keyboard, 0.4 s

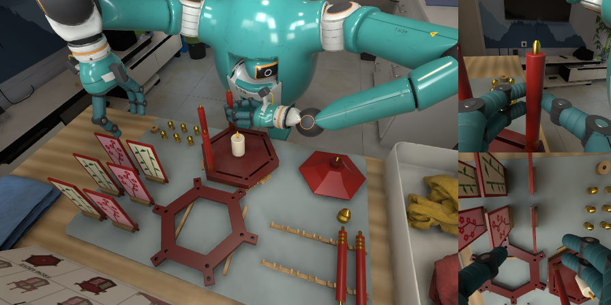R -248 320 401, 0 100 0, 33 0 95, 60, tips 0 -39 145, 12 38 147, -12 38 147. L -20 428 564, -83 16 53, 54 1 84, 11, tips 0 14 144, 12 -14 146, -12 -14 146. Base. Camera 1340, -5 74 67, 100 7 0

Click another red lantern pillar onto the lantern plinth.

L> r4 x11
